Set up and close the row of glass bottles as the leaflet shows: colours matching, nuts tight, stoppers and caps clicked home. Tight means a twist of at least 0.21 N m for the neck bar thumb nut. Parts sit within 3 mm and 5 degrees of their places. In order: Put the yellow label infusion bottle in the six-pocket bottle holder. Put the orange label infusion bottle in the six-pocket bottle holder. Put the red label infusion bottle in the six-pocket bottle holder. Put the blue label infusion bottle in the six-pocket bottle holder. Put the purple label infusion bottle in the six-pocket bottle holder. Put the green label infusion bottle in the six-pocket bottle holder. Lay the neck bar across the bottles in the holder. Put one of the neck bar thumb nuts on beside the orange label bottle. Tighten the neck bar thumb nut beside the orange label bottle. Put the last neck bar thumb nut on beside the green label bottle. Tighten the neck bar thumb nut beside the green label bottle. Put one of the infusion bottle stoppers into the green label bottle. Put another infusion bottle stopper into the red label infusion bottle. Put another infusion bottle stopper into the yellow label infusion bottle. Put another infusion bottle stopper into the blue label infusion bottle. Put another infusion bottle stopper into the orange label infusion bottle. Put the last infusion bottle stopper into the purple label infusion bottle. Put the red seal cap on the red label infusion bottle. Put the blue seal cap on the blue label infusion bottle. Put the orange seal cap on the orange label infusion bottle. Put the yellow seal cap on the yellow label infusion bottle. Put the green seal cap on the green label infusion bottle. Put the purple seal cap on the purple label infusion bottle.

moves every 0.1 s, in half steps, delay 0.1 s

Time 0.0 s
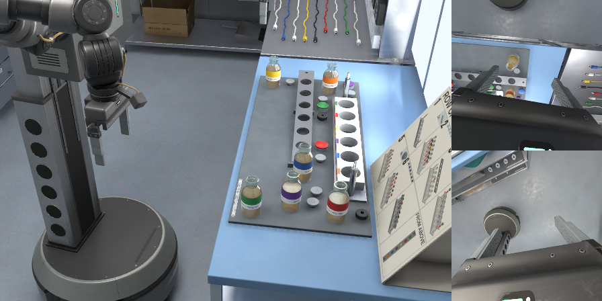C536 R440673496500600500471500404110e379587493 L533672681500600500529500596110e496597728

hold
R500494500 L500494500
R500482500e500482500 L500482500e500482500
R500466500e500466500 L500466500e500464500
R498452500e500454500 L500452500e500454500
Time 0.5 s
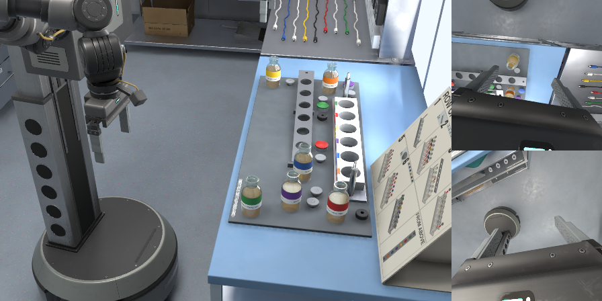C536 R440670496500600500471500404110e379586494 L534669681500600500529500596110e496596728

R498446500e498450502 L498444500e498452498
R500448500e498452502 L498448500e498454500
R500456500e500456500 L500456500e500456500
R500458500e500458500 L500460500e500458500
